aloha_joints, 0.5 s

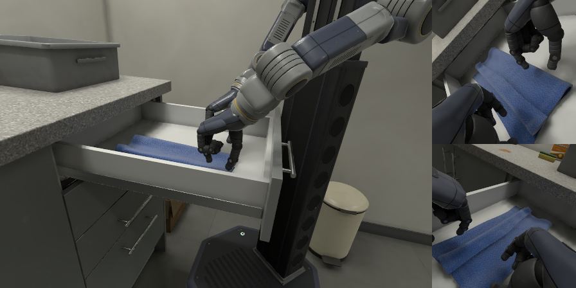R joints 17 -55 -18 89 26 9 -9, 170 -67 821, 17 34 -93, 92 -39 3, 22, tips 15 21 124, 15 73 126, 6 44 74, -10 41 66, -21 39 60. L joints 16 -29 -20 92 -150 52 99, 238 39 818, 0 0 -100, -42 91 0, 22, tips 15 -21 124, 15 -73 125, 6 -44 74, -10 -40 66, -22 -39 60. Torso joints 767. Camera 495 419 1067, -49 -77 -41, -85 52 7
[0.279, -0.501, -0.345, 1.610, -2.610, 0.907, 1.721, 0.23, 0.015, -0.021, 0.124, 0.015, -0.073, 0.125, 0.006, -0.044, 0.074, -0.010, -0.040, 0.066, -0.022, -0.039, 0.060, 0.293, -0.962, -0.306, 1.547, 0.448, 0.161, -0.156, 0.23, 0.015, 0.021, 0.124, 0.015, 0.073, 0.126, 0.006, 0.044, 0.074, -0.010, 0.041, 0.066, -0.021, 0.039, 0.060, 0.767]

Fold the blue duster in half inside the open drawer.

[0.206, -0.422, -0.356, 1.589, -2.596, 1.036, 1.637, 0.23, 0.015, -0.021, 0.124, 0.015, -0.073, 0.125, 0.006, -0.044, 0.074, -0.010, -0.040, 0.066, -0.021, -0.039, 0.060, 0.104, -0.823, -0.173, 1.657, 0.356, -0.094, -0.246, 0.24, 0.015, 0.021, 0.124, 0.015, 0.074, 0.125, 0.006, 0.044, 0.074, -0.010, 0.041, 0.065, -0.021, 0.039, 0.060, 0.767]
